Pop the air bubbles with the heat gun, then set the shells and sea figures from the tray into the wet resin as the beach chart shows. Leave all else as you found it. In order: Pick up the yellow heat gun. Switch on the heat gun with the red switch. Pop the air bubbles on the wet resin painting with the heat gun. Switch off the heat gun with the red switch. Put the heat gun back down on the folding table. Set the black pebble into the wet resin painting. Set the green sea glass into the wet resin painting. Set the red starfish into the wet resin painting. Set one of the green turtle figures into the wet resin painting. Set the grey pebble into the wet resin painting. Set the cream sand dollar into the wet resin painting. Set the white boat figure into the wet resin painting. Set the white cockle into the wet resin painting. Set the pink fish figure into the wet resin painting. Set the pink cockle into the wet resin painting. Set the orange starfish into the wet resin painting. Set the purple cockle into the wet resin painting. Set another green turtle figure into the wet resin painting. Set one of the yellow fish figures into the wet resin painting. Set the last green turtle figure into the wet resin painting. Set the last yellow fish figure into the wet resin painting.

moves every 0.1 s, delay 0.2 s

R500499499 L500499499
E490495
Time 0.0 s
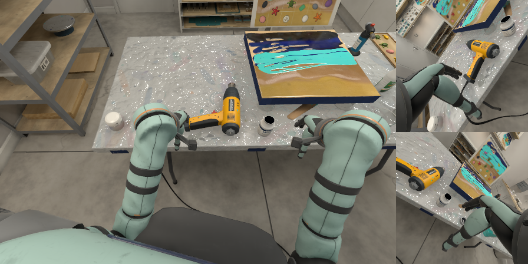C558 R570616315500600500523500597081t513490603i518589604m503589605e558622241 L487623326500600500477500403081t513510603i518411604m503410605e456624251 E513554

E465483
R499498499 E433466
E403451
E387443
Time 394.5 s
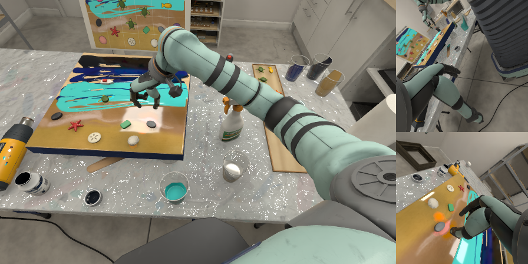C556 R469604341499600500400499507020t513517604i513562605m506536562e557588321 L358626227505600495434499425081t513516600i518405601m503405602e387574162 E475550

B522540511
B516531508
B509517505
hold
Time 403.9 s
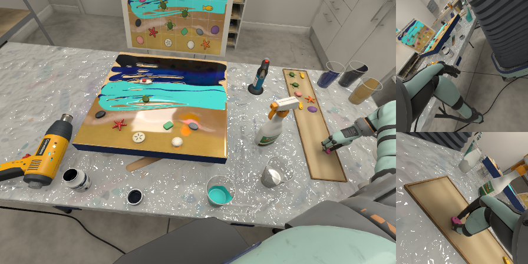C556 R627648333499600500400500494006t513525604i513550606m505536560e610595279 L359627227506600495434500425081t513516600i518405601m503405602e388574162 E475550

hold
R500498500t501505498i501494498m500500498
R500497500
R500495500
R500494499
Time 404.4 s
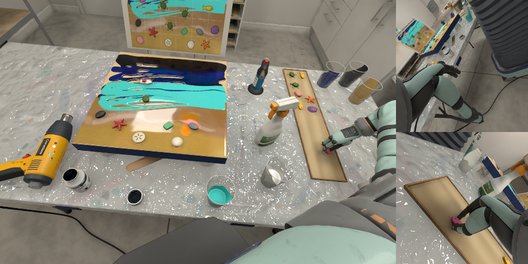C556 R627648334500600500400500494005t513525605i514550606m506537558e610595279 L359627227505600495434500425081t513516600i518405601m503405602e388574162 E475550

R500493499
R500493499
hold
hold
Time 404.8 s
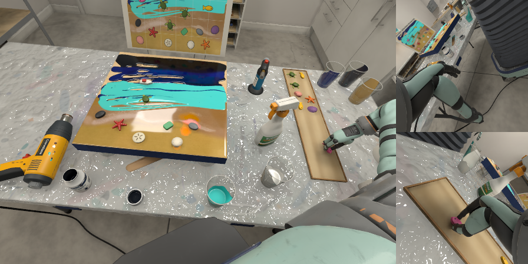C556 R627646334500600501400500494006t513525604i514550605m506537557e611594278 L359627227505600495434500425081t513516600i518405601m503405602e388574162 E475550

hold
R501496500
R501494500
R500493499
R500491499
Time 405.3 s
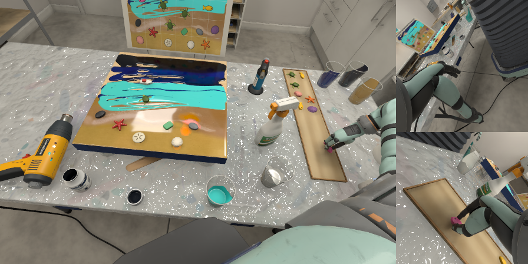C556 R627645333500600500400500494006t513525604i514550605m506537557e612594278 L359627227505600495434500425081t513516600i518405601m503405602e388574162 E475550

R501483502
R501475505500501501500
R501470508
R503466511500502500500
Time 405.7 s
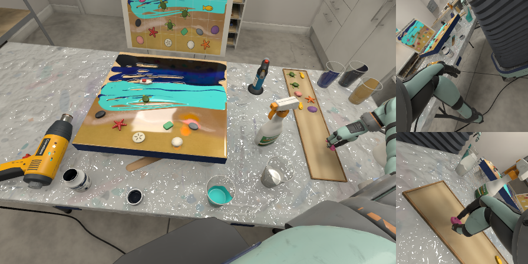C556 R627640334500600501400500494006t513525604i514550605m506537557e614592277 L359627227505600495434500425081t513516600i518405601m503405602e388574162 E475550

R503465513500502500500t502506499i500496499m500501499e507481509
R501465514500502500500
R499466515500503501500
R497467515500503501500
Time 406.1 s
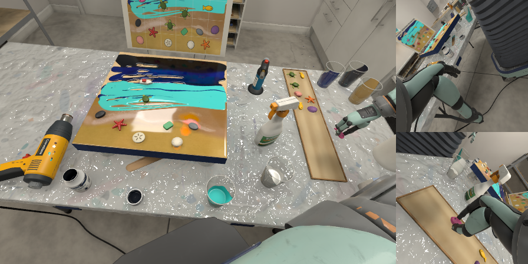C556 R628627339500600500400500497006t513525604i514550605m506537557e618584280 L359627227505600495434500425081t513516600i518405601m503405602e388574162 E475550

R493468517500503500500
R488470519500503500500
R484473520501504500500
R481476520501504500500
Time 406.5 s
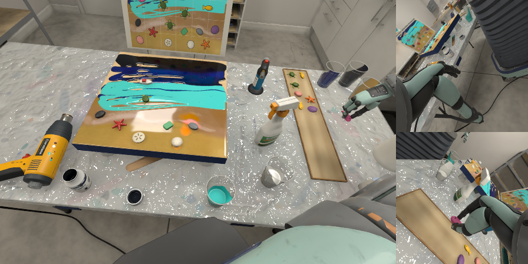C556 R626612346499600500400499501006t514525604i513550606m506538556e620575284 L359627227505600495434500425081t513516600i518405601m503405602e388574162 E475550

R479478520500504500500
R477479520500504501500t499505499i501494499e493496514
R476480519501504501500
R476480520501505500500
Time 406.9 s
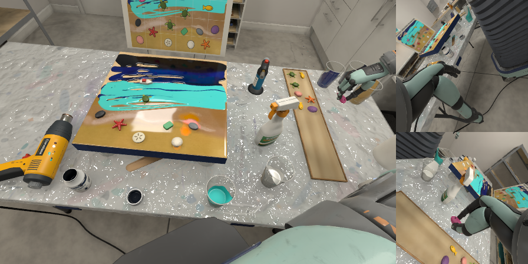C556 R617601357500600500400500508006t514526604i513550606m506538556e618569292 L359627227505600495434500425081t513516600i518405601m503405602e388574161 E475550

R474481519501505500500
R471484517501505501500
R468487515500505501500
R466490513500505501500
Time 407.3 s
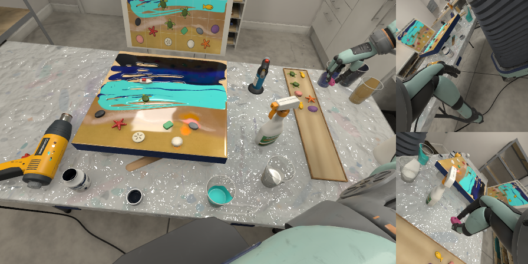C556 R607593364500600500401500514006t513525604i513550606m506538556e615567296 L359627227505600495434500425081t513516600i518405601m503405602e388573161 E475550

R465493511501505501500e490509508
R465496509501506500500
R465496508501506500500
R465497508500506501500
